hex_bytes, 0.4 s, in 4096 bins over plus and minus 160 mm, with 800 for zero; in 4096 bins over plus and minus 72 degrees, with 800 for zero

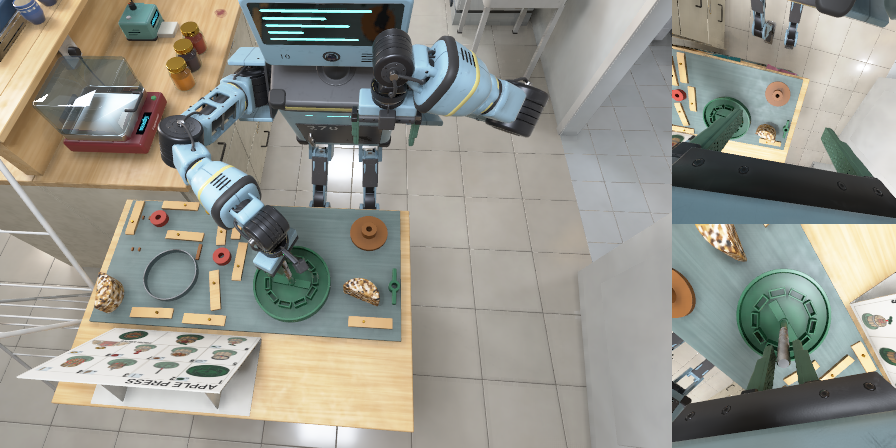R -169 878 338, -1 100 1, -48 0 -88, 25. L 78 655 545, 0 100 0, 100 0 -8, 110. Base. Camera 1051, -4 89 45, 100 4 0

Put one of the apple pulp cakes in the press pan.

7F880965C800801807C4B800800800800800800000800800800
